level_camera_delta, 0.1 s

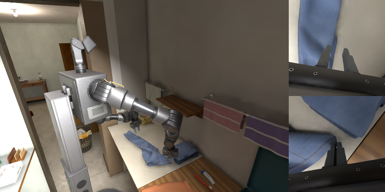R 166 836 868, 10 98 15, 94 -5 -33, 3. L -110 800 1240, 11 99 14, 77 -17 62, 30. Base. Camera 874, -2 33 94, 100 5 0

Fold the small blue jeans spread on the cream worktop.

R500500500500500500502 L502504503500500501500 B500500500
